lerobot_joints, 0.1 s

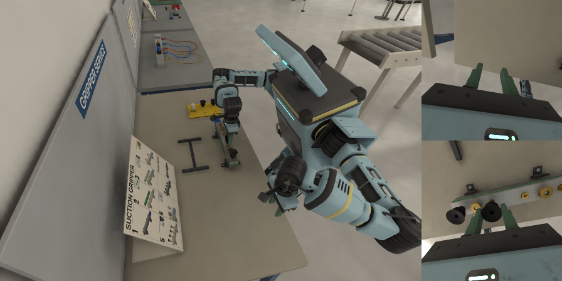R joints 111 20 -83 111 -89 96 -89, 399 -33 130, 0 0 -100, 0 -100 0, 40. L joints 123 84 -84 126 102 -103 -134, 350 395 189, 0 0 -100, 4 -100 0, 40. Torso joints 448. Base. Camera 655 698 877, -15 -69 -70, -98 21 1
{"right_j1.pos": 110.8, "right_j2.pos": 20.3, "right_j3.pos": -82.9, "right_j4.pos": 111.1, "right_j5.pos": -88.5, "right_j6.pos": 96.5, "right_j7.pos": -89.2, "right_grip.pos": 36, "left_j1.pos": 123.3, "left_j2.pos": 83.8, "left_j3.pos": -83.9, "left_j4.pos": 126.1, "left_j5.pos": 101.6, "left_j6.pos": -103.3, "left_j7.pos": -134.2, "left_grip.pos": 36, "t1.pos": 447.5, "forward.pos": 0.0, "left.pos": 0.0, "turn_left.pos": 0.0}

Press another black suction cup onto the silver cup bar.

{"right_j1.pos": 110.2, "right_j2.pos": 20.4, "right_j3.pos": -83.4, "right_j4.pos": 111.2, "right_j5.pos": -89.3, "right_j6.pos": 96.0, "right_j7.pos": -89.2, "right_grip.pos": 27, "left_j1.pos": 123.3, "left_j2.pos": 83.7, "left_j3.pos": -83.9, "left_j4.pos": 126.1, "left_j5.pos": 101.6, "left_j6.pos": -103.3, "left_j7.pos": -134.2, "left_grip.pos": 36, "t1.pos": 447.5, "forward.pos": 0.1, "left.pos": 0.0, "turn_left.pos": 0.0}
